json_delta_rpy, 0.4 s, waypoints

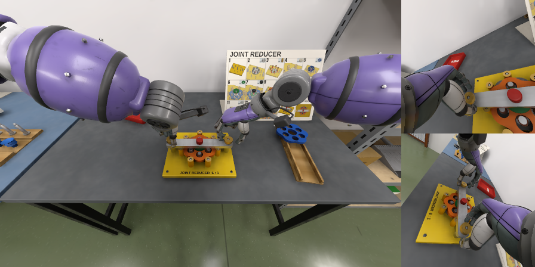R 490 -99 82, 0 -1 -100, 41 91 -1, 40, tips 15 19 124, 24 75 126, 6 74 125, -10 40 66. L 492 101 82, 0 1 -100, -90 -43 0, 41, tips 15 -19 124, 24 -74 125, 6 -75 125, -10 -40 66. Base. Head 0 45. Camera 182 0 414, 71 0 -71, 0 -100 0

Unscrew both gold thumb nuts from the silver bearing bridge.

{"right": {"position": {"x": -1.2, "y": 1.0, "z": -0.5}, "rotation": {"roll": 0.2, "pitch": -0.1, "yaw": -36.9}, "thumb": {"thumb_x": 0.3, "thumb_y": 0.2, "thumb_z": 0.2}, "index": {"index_x": -0.5, "index_y": 0.3, "index_z": -0.3}, "middle": {"middle_x": -0.2, "middle_y": 0.3, "middle_z": -0.6}, "ring": {"ring_x": -0.1, "ring_y": 0.2, "ring_z": -0.8}}, "left": {"position": {"x": -0.2, "y": -0.4, "z": -0.6}, "rotation": {"roll": -0.2, "pitch": 0.2, "yaw": -36.8}, "thumb": {"thumb_x": 0.3, "thumb_y": 0.4, "thumb_z": -0.1}, "index": {"index_x": -0.4, "index_y": -0.6, "index_z": -0.4}, "middle": {"middle_x": 0.0, "middle_y": 0.1, "middle_z": 0.0}, "ring": {"ring_x": 0.0, "ring_y": 0.0, "ring_z": 0.1}}, "base": {"forward": 0.0, "left": -0.1, "turn_left": 0.0}, "head": {"pan": 0.1, "tilt": -0.1}}
